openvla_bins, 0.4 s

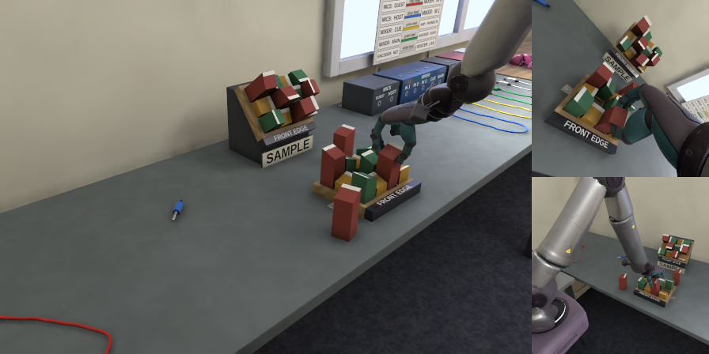R 268 -51 935, 2 78 63, -66 -46 59, 33, tips 15 23 124, 23 71 125, 7 71 125, -10 43 56, -22 42 51. Base. Camera 502, 0 -89 -46

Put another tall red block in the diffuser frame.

131 127 135 100 127 130 48 128 128 128 128 128 128 128 128 128 128 128 128 128 128 128 128 128 128
